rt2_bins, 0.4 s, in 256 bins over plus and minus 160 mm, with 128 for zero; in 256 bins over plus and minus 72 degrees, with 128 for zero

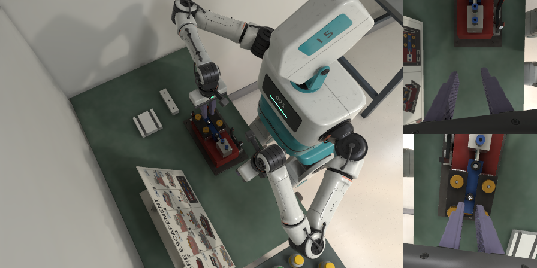R 327 -166 990, 0 0 -100, 100 1 0, 20. L 334 106 1034, 4 -27 -96, -99 -15 0, 40. Base. Camera 632 372 2118, -19 -38 -91, -88 48 -1

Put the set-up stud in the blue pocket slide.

0 132 76 150 135 128 128 137 128 128 128 128 128 128 176 128 128 128
